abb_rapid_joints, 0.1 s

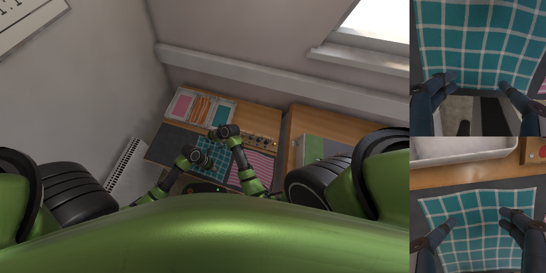R joints -15 -11 109 31 -74 125, 406 -82 48, 0 -2 -100, -39 -92 2, 72, tips 0 -45 146, 12 44 147, -12 44 147. L joints -41 -18 115 38 -84 108, 253 -16 47, 0 0 -100, -39 -92 0, 71, tips 0 45 146, 12 -43 146, -12 -43 146. Torso joints 698. Base. Head -3 66. Camera 91 -3 877, 41 -2 -91, -5 -100 0
T_ROB_R: MoveAbsJ [-14.6,-11.2,109.3,31.2,-74.2,125.1], vmax, fine, tool0;
T_ROB_R: g_MoveTo 72.1;
T_ROB_R: Set_thumb [0.0,-45.1,145.9];
T_ROB_R: Set_index [11.5,44.3,146.7];
T_ROB_R: Set_middle [-11.5,43.9,147.0];
T_ROB_L: MoveAbsJ [-40.7,-18.3,114.9,38.1,-83.8,107.8], vmax, fine, tool0;
T_ROB_L: g_MoveTo 71.3;
T_ROB_L: Set_thumb [0.0,45.0,145.5];
T_ROB_L: Set_index [11.5,-43.4,146.4];
T_ROB_L: Set_middle [-11.5,-43.3,146.5];
Set_torso [697.8];
Set_base [0.0,0.0,0.0];
Set_head [-3.1,66.0];

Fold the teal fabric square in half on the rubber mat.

T_ROB_R: MoveAbsJ [-14.4,-11.3,105.6,31.9,-71.0,123.0], vmax, fine, tool0;
T_ROB_R: g_MoveTo 72.7;
T_ROB_R: Set_thumb [0.0,-44.9,145.9];
T_ROB_R: Set_index [11.5,44.7,146.7];
T_ROB_R: Set_middle [-11.5,43.7,147.0];
T_ROB_L: MoveAbsJ [-40.5,-18.2,111.0,38.4,-80.9,105.3], vmax, fine, tool0;
T_ROB_L: g_MoveTo 71.7;
T_ROB_L: Set_thumb [0.0,45.3,145.5];
T_ROB_L: Set_index [11.5,-43.8,146.4];
T_ROB_L: Set_middle [-11.5,-43.5,146.5];
Set_base [-0.1,-0.2,0.0];
Set_head [-3.1,65.9];
